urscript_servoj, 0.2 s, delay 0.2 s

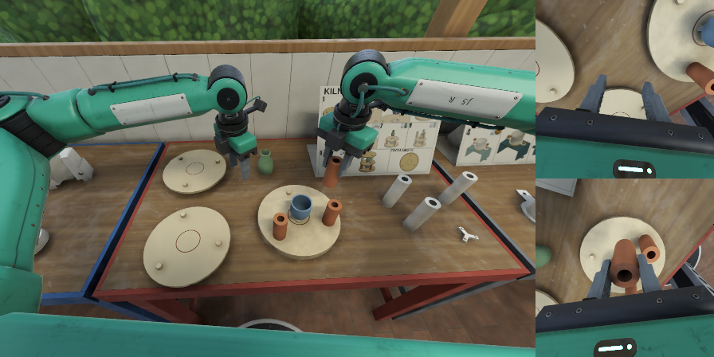R joints 106 40 -93 114 -76 92 -59, 502 -140 1007, -1 0 -100, -73 -68 1, 35. L joints 96 34 -85 111 97 -95 30, 515 101 975, 0 0 -100, -74 -67 0, 50. Torso joints 553. Base. Camera 136 4 1344, 68 4 -73, 6 -100 0
servoj([1.8511, 0.6919, -1.6210, 1.9886, -1.3196, 1.6043, -1.0259]) # right
rq_move(173) # right
servoj([1.6688, 0.5941, -1.4916, 1.9390, 1.6894, -1.6609, 0.5210]) # left
rq_move(138) # left
set_torso([0.553])
set_base([0.000, 0.000, 0.0000])

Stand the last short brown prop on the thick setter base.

servoj([1.7923, 0.4524, -1.6492, 1.8061, -1.3746, 1.5405, -0.9791]) # right
rq_move(197) # right
servoj([1.6649, 0.8158, -1.4781, 1.9001, 1.6783, -1.7005, 0.2628]) # left
set_torso([0.555])
set_base([0.000, 0.000, -0.0001])
